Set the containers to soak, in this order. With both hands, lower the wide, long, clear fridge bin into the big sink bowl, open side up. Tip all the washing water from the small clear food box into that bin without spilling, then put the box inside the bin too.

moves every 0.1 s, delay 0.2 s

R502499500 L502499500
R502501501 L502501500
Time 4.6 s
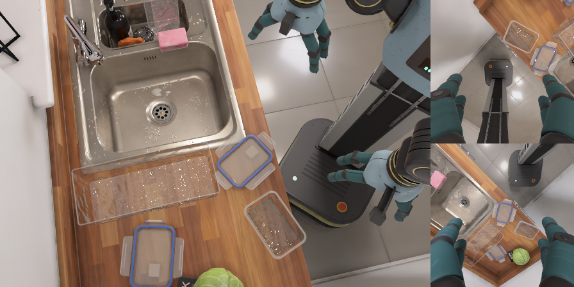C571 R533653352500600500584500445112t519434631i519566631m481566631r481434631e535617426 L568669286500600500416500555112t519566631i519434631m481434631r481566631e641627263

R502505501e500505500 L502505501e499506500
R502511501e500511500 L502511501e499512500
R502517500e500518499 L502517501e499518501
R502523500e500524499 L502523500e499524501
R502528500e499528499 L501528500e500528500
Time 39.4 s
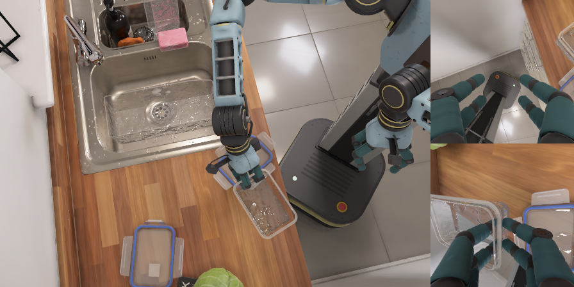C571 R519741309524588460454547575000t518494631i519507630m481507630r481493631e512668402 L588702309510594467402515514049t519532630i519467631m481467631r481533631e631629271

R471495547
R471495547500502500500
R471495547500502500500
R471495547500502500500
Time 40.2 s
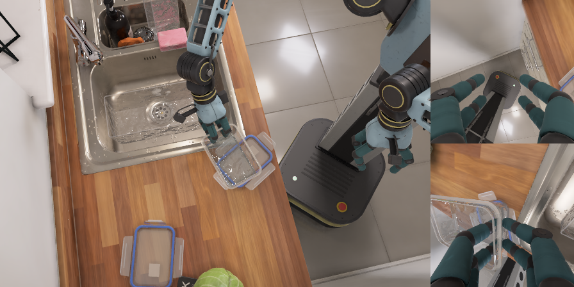C571 R499739340522589459457546578000t518494631i519507630m481507630r481494631e518651419 L588702309510594467402515514049t519532630i519467631m481467631r481533631e631629271

R472498546503502502500e507493509
R472498547504502502500
R472498547504502502500
R472498547504502502500
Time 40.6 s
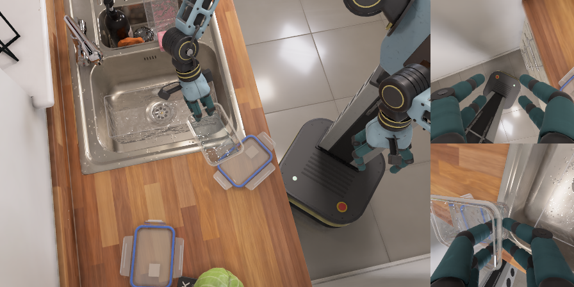C571 R489739355520590462458543580000t518494631i519507630m481507630r481494631e521646423 L588702309510594467402515514049t519532630i519467631m481467631r481533631e631629271

R472498546504502502500
R472498545505502502500
R473499544505502503500
R474499543506502504500 L502500500
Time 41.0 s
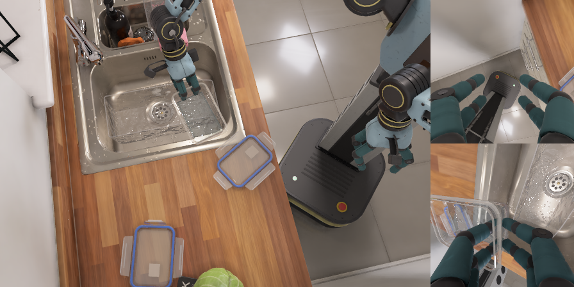C571 R479739371517592466459538583000t518494631i519507630m481507630r481494631e522645425 L588702309510594467402515514049t519532630i519467631m481467631r481533631e631629271

R475499541507502504500
R476499540508502504500
R477499538510502504500
R477500537510502505500r500536472
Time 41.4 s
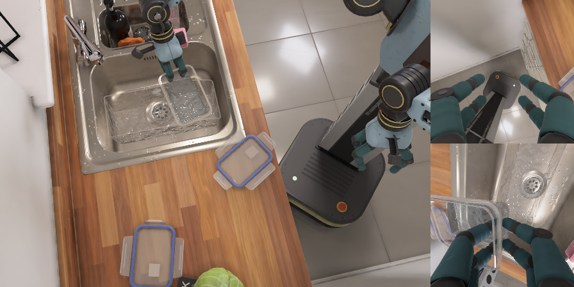C571 R469739385513595472460530586000t518494631i519507630m481507630r481493631e523645425 L588702309510594467402515514049t519532630i519467631m481467631r481533631e631629271

R478500536511502505500
R478500536511501505500
R480500533510501505500
R482500530509501505500
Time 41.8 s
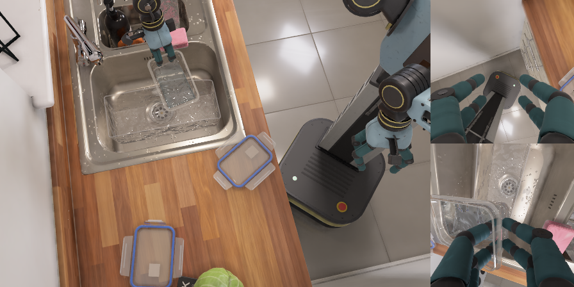C571 R460740399507599485460516590000t518494631i519507630m481507630r481493631e521646423 L588702309510594467402515514049t519532630i519467631m481467631r481533631e631629271

R485499525508501504500
R488499521507501503500
R492499515505501502500
R495499511503501502500
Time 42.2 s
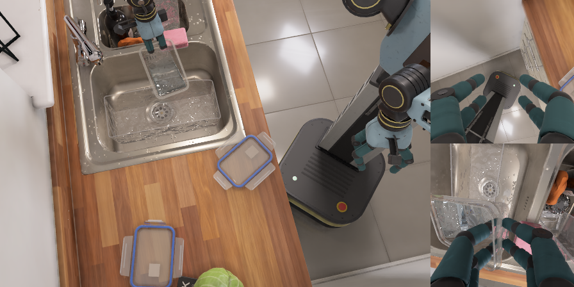C571 R454740408503600494461506592000t518494631i519507630m481507630r481493631e520648422 L588702309510594467402515514049t519532630i519467631m481467631r481533631e631629271

R498498506
hold
hold
hold
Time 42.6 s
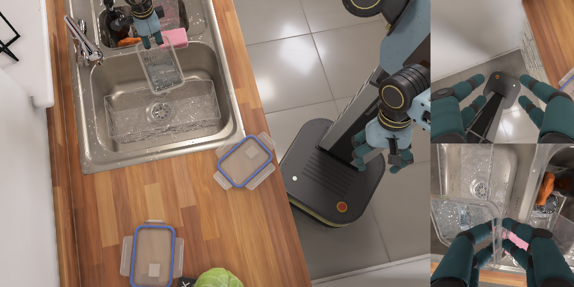C571 R452740411501600498462502592000t518494631i519507630m481507630r481493631e519649421 L588702309510594467402515514049t519532630i519467631m481467631r481533631e631629271

hold
R502497500501500501500
R502497500503500502500
R502496500506500503500
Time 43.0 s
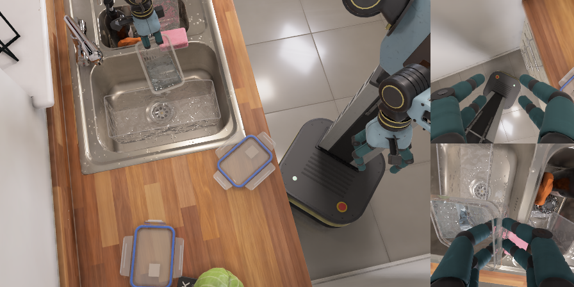C571 R452740412500600499462501592000t518494631i519507630m481507630r481493631e519649421 L588702309510594467402515514049t519532630i519467631m481467631r481533631e631629271

R502495500509500504500
R502494500511500505500
R502494500513500505500
R502493499513500505500
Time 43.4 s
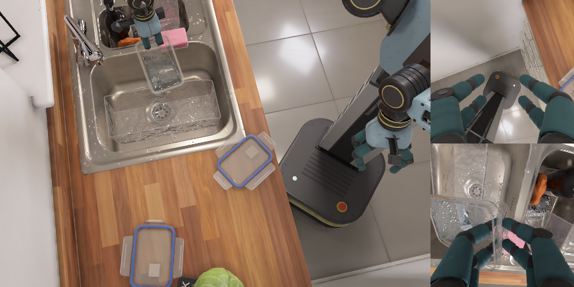C571 R452740412496600508462491592000t518494631i519507630m481507630r481493631e520647422 L588702309510594467402515514049t519532630i519467631m481467631r481533631e631629271

R502494500513500506500m500468478r500536471
R502495499512500505500
R503497498511499505500
R503499496509499504500
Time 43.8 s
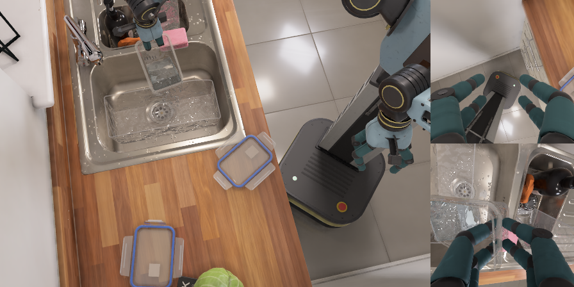C571 R452738412491597522463476590000t518494631i519507630m481507630r481494631e520646422 L588702309510594467402515514049t519532630i519467631m481467631r481533631e631629271

R503501495508499504500
R504502495507500503500
R504502495507500503500
R504502495507500503500
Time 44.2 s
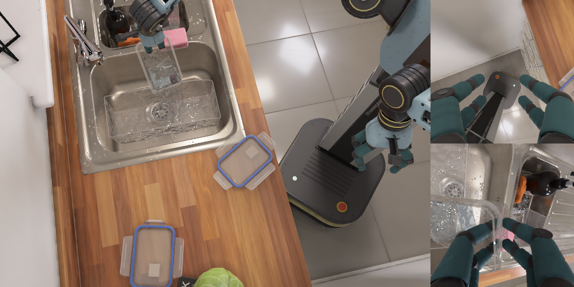C571 R452738411486593534463463585000t518494631i519507630m481507630r481494631e519647421 L588702309510594467402515514049t519532630i519467631m481467631r481533631e631629271

R504502495508500503500
R503502495508500504500
R503502495508500504500
R504502495508499504500
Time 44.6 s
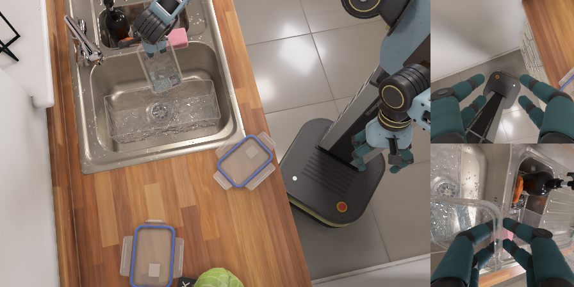C571 R453740410482589542465454582000t518494630i519507630m481507630r481494631e518649419 L588702309510594467402515514049t519532630i519467631m481467631r481533631e631629271

R504502495508499504500
R505502494509499504500
R504501493510499504500
R504501492510499505500
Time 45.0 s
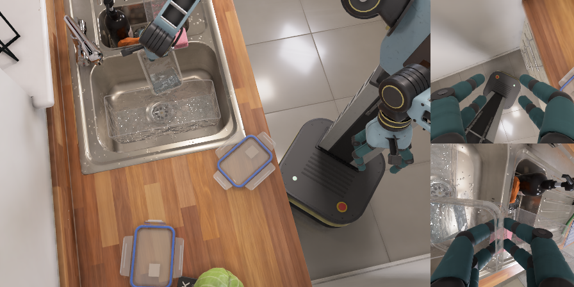C571 R453741408478583551467445577000t518494630i519507630m481507630r481494631e517652418 L588702309510594467402515514049t519532630i519467631m481467631r481533631e631629271

R504501492510500505500
R505502492510500505500
R505501492511499505500
R505501492511499505500
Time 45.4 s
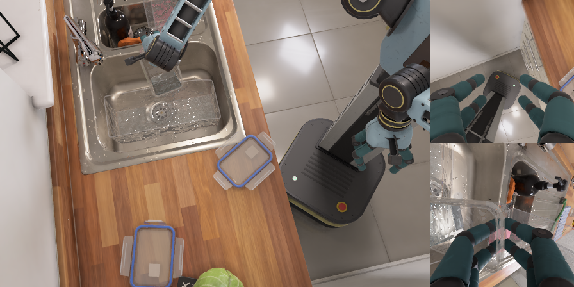C571 R454741406474577559469436570000t518495630i519507630m481507630r481494630e516655416 L588702309510594467402515514049t519532630i519467631m481467631r481533631e631629271

R505501492511499505500
R505501491511499506500
R506500489512499506500
R507499486514499507500
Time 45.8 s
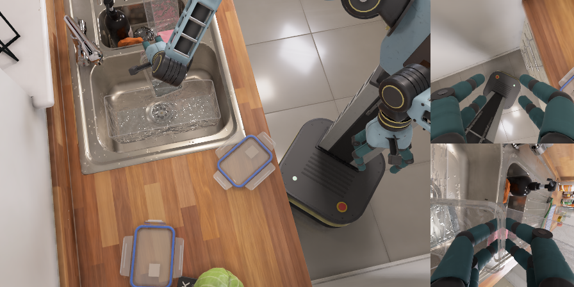C571 R455742403470567568472426561000t518495630i519507630m481507631r481494630e515661413 L588702309510594467402515514049t519532630i519467631m481467631r481533631e631629271

R508497483515499507500e495524477
R508496481516499508500t500523486i500466475m500467478
R509495480517499508500
R509495480517499508500
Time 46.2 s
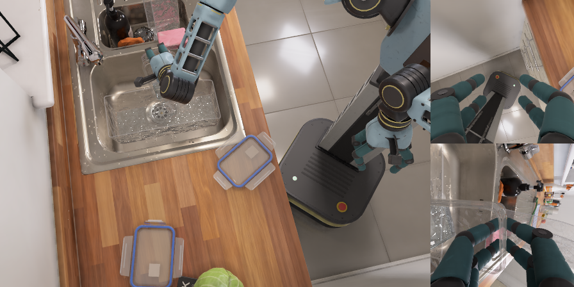C571 R456741399465553577477415548000t518495630i519507630m481507631r481495630e514668408 L588702309510594467402515514049t519532630i519467631m481467631r481533631e631629271

R510496480517499508500
R510497480518499509500e500523467
R511497480519499510500m500466476e501522464
R512498479520498509500e499516456
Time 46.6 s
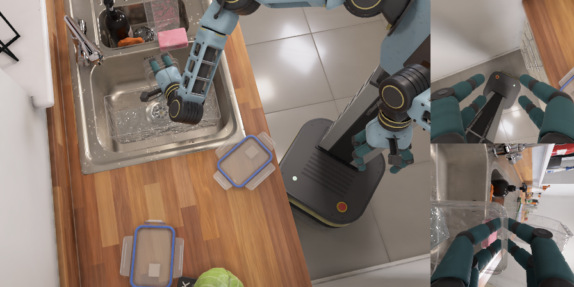C571 R459740392459531586486405528000t518495630i519507630m481508631r481495630e513677398 L588702309510594467402515514049t519532630i519467631m481467631r481533631e631629271

R513498479520498509500e497506447
R511497480519498510500e499501442
R508494483518499510500e503502443
R506493487514499509500e506504455
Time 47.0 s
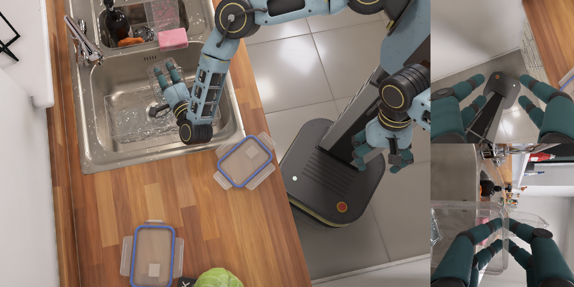C571 R462740386456510589494401508000t518495630i519508630m481508631r481495630e513681387 L588702309510594467402515514049t519532630i519467631m481467631r481533631e631629271

R505494490510500506500e507506467
R504497494505500504500t500522487i500465474r500534474e505505479
hold
R502499500
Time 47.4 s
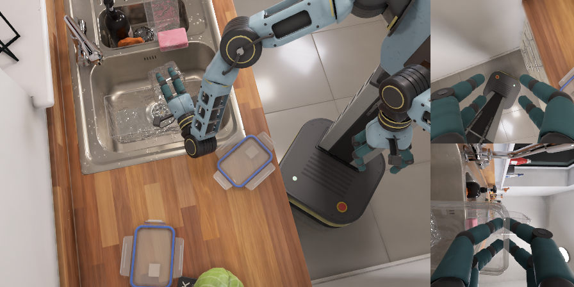C571 R464738381455491589503400492000t518495630i519508630m481508631r481495630e514681372 L588702309510594467402515514049t519532630i519467631m481467631r481533631e631629271

hold
R502498501501500500500
hold
hold
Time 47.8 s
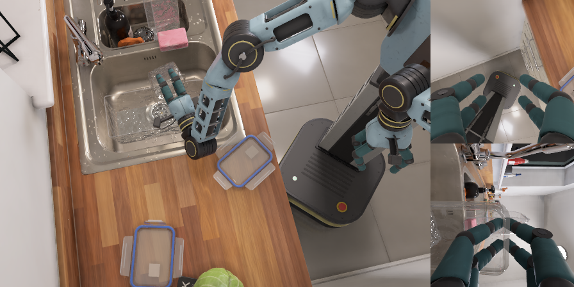C571 R464738381455490589504401491000t518495630i519508630m481508631r481495630e515682369 L588702309510594467402515514049t519532630i519467631m481467631r481533631e631629271

R501499500
hold
R502499500499501500500
R503498500497502500500t500521487i500465472m500465475r500533474
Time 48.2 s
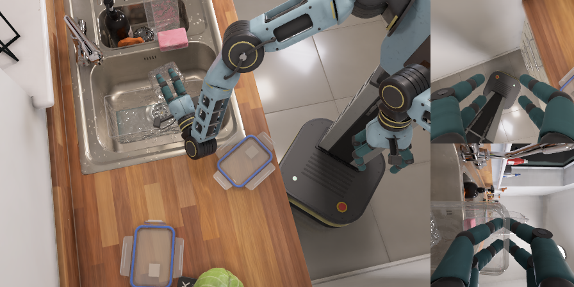C571 R464738381455489589504401490000t518495630i519508630m481508631r481495630e515682369 L588702309510594467402515514049t519532630i519467631m481467631r481533631e631629271

R503497501494505499500
R504495501490509499500
R505494500486514498500
R506493501481518497500
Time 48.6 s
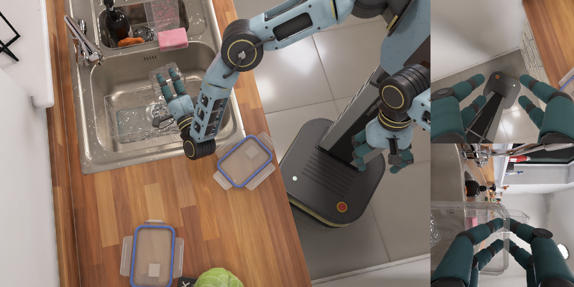C571 R464738381458493591503400494000t518495630i519508630m481508631r481495630e515681369 L588702309510594467402515514049t519532630i519467631m481467631r481533631e631629271

R507493500478520497500
R508492501477522497500
R508491501476522497500
R508492502476523497500
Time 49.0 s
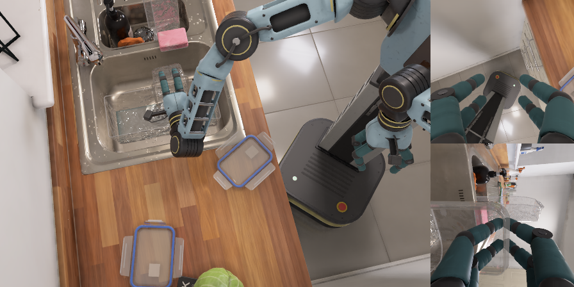C571 R466736381477515596501401515000t518495630i519508630m481508631r481495630e512676372 L588702309510594467402515514049t519532630i519467631m481467631r481533631e631629271

R507493502476523498500
R508496502476523499500
R508499502476522501500
R508503503477522504500
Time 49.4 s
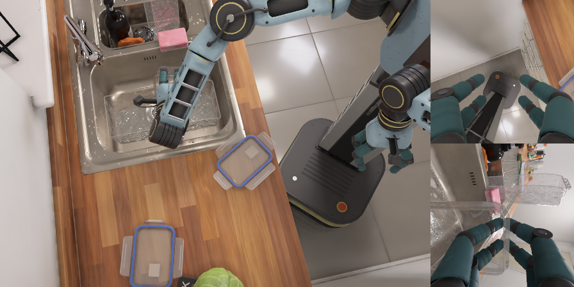C571 R469735381503541591506409541000t518495630i519508630m481508631r481495630e510670379 L588702309510594467402515514049t519532630i519467631m481467631r481533631e631629271

R508507503478522507500
R509510504478523509500
R509512503478523511500
R509513503478523512500
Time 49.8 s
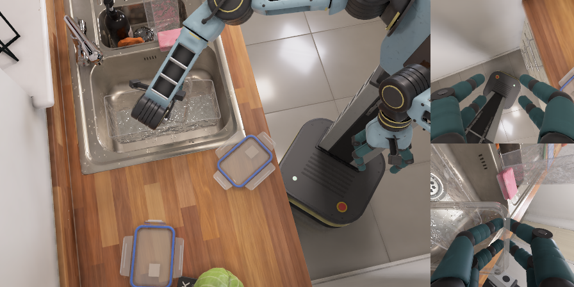C571 R472738381523566571526425562000t518495630i519508630m481508631r481495630e509666390 L588702309510594467402515514049t519532630i519467631m481467631r481533631e631629271

R509514503478523512500
R510514504478522512500t500521488m500465474r500533475
R510513504479522513500
R511511504480522514500
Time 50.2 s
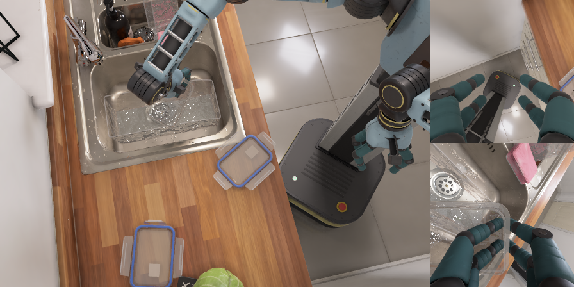C571 R474743382527583549548444567000t518495630i519508630m481508631r481495630e510663399 L588702309510594467402515514049t519532630i519467631m481467631r481533631e631629271

R510510504482523516500
R511508503484523518500
R511507503486523520500
R512506503487522521500
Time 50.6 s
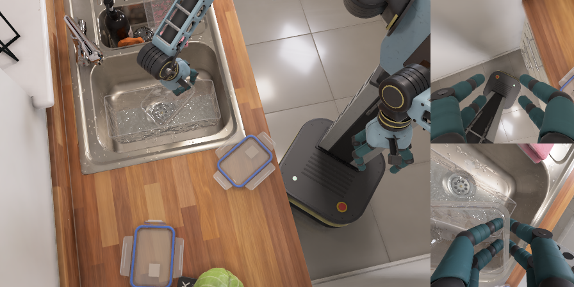C571 R477747382521595523572469562000t518495630i519508630m481508631r481495630e514658413 L588702309510594467402515514049t519532630i519467631m481467631r481533631e631629271

R512506503487522521500i500464471r500533476
R512506503488522520500
R511508502489520519500
R511512501490518517500
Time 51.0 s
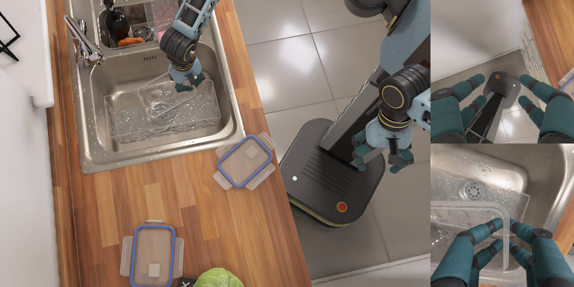C571 R479750383501600506590496543000t518495630i519508630m481508631r481495630e521651424 L588702309510594467402515514049t519532630i519467631m481467631r481533631e631629271

R509518500492514513500
R507525500494509509500
R505531500496505505500
R503535500
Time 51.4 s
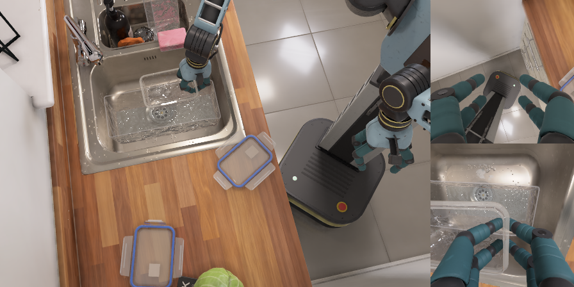C571 R482756383482598497596518523000t518495630i519508630m481508631r481495630e525648428 L588702309510594467402515514049t519532630i519467631m481467631r481533631e631629271

R502537501t500520489m500464474
R502538501
R503538501
R502538500
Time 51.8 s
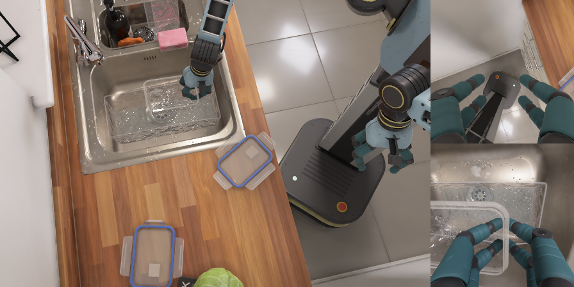C571 R482767383481598496596520520000t518495630i519507630m481508631r481495630e521652424 L588702309510594467402515514049t519532630i519467631m481467631r481533631e631629271

R502538501
R502538500
R502537500
R501534500
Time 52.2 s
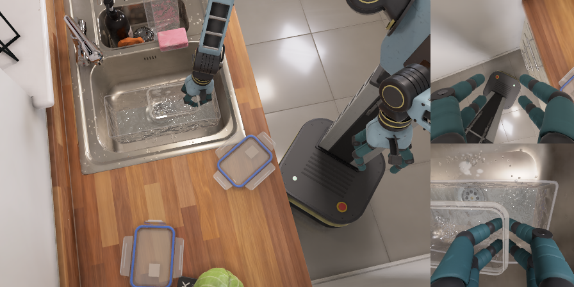C571 R482780383481598496596520520000t518495630i519507630m481507631r481495630e517659417 L588702309510594467402515514049t519532630i519467631m481467631r481533631e631629271

R501530500e494522477
R501526501
R501521500
R501516500
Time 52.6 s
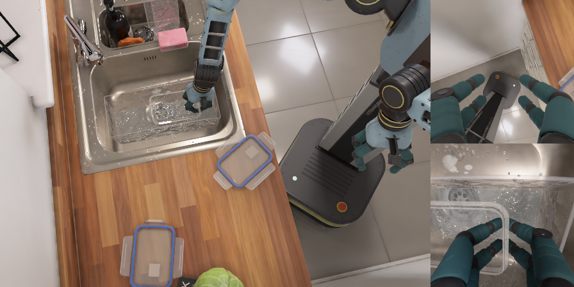C571 R482792383481598496596520520000t518495630i519507630m481507631r481495630e514667410 L588702309510594467402515514049t519532630i519467631m481467631r481533631e631629271

R502512500
R501508501
R502505501
hold
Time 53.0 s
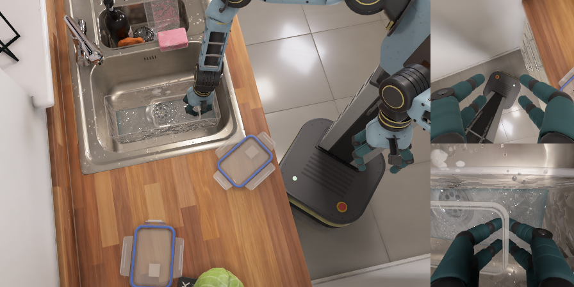C571 R482798383481598496596520520000t518495630i519507630m481507631r481495630e514673404 L588702309510594467402515514049t519532630i519467631m481467631r481533631e631629271

hold
hold
R501499500t500517491i500468476m500468478r500528481
Rt500507497i500485492m500485493r500513494
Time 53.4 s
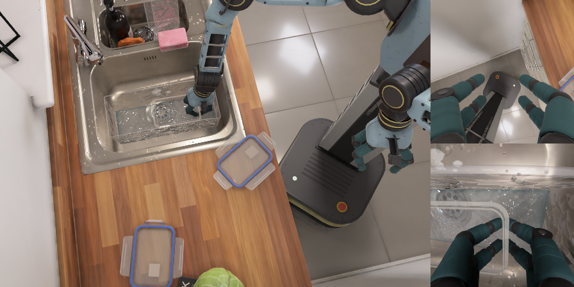C571 R482799383480598496596520520000t518495630i519507630m481507631r481495630e514673404 L588702309510594467402515514049t519532630i519467631m481467631r481533631e631629271

Rt500499500i500501500m500501500r500499500
R502499500t500497500i500503500m500503500r500497500
Rt500496500i500504500m500504500r500496500
Rt500485500i500514500m500514499r500486500
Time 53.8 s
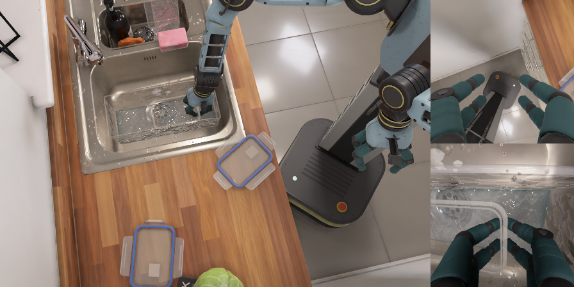C571 R482799383480598496596520520000t518493631i519509631m481509632r481493631e514674404 L588702309510594467402515514049t519532630i519467631m481467631r481533631e631629271

Rt500483500i500516500m500515499r500483500
Ri500511500r500487500
Rt500495500m500505500
hold
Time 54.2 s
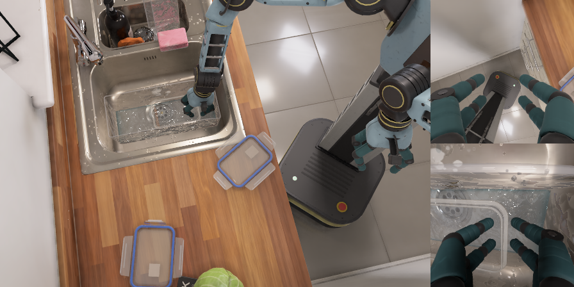C571 R482799383480598496596520520028t518478631i519522631m481522631r481479631e514674404 L588702309510594467402515514049t519532630i519467631m481467631r481533631e631629271

hold
R501496500
R502491500
R502483500
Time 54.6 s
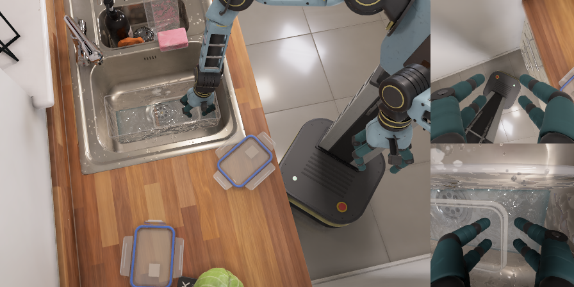C571 R482799383480598496596520520033t518475631i519525631m481525631r481475631e514674404 L588702309510594467402515514049t519532630i519467631m481467631r481533631e631629271

R502476500
R502469500
R503464501
R506458501
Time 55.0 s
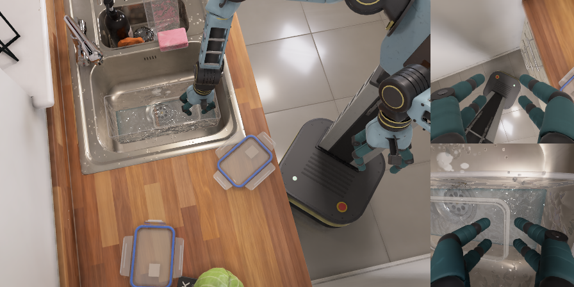C571 R482793383480598496596520520033t518475631i519525631m481525631r481475631e514670407 L588702309510594467402515514049t519532630i519467631m481467631r481533631e631629271

R510452502
R514445503500500500500
R517440503
R519437504
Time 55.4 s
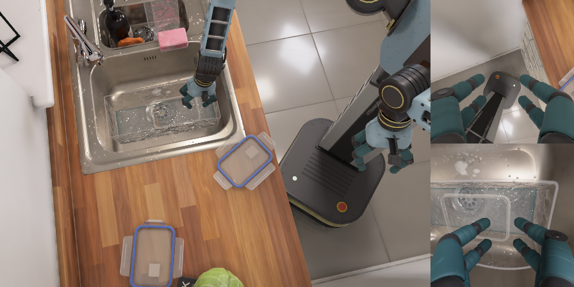C571 R484777383480598496596521520033t518475631i519525631m481525631r481475631e518658419 L588702309510594467402516514049t519532630i519467631m481467631r481533631e631629271

R520435504e534467538
R520437504
R519441504
R516452503
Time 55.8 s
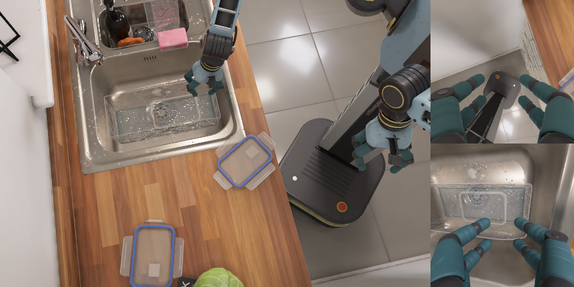C571 R489758384479598496596521520033t518475631i519525631m481525631r481475631e525648429 L588702309510594467402516514049t519532630i519467631m481467631r481533631e631629271

R512464502
R508478501
hold
hold
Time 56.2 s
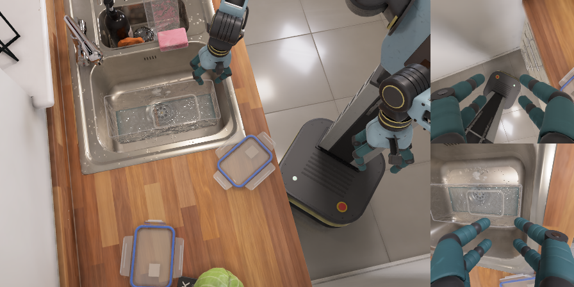C571 R494743385479598496596521520033t518475631i519525631m481525631r481475631e536640437 L588702309510594467402515514049t519532630i519467631m481467631r481533631e631629271

hold
hold
hold
hold
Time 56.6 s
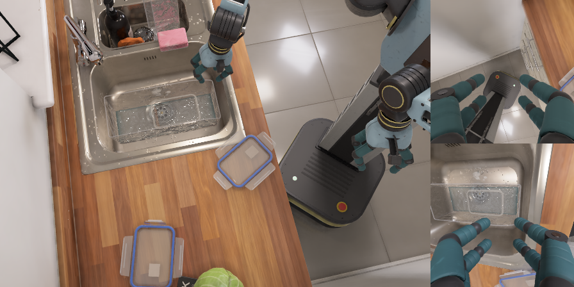C571 R494742385480598496596521520033t518475631i519525631m481525631r481475631e537639438 L588702309510594467402515514049t519532630i519467631m481467631r481533631e631629271

hold
hold
hold
hold
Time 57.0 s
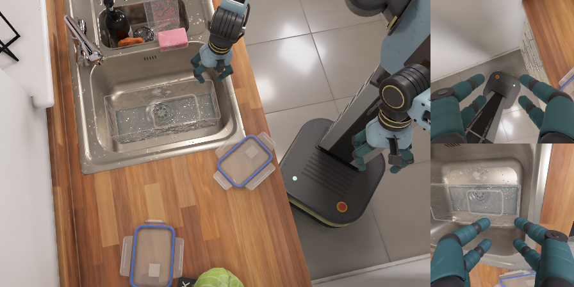C571 R494742385480598496596521520033t518475631i519525631m481525631r481475631e537639438 L588702309510594467402515514049t519532630i519467631m481467631r481533631e631629271

hold
hold
hold
hold
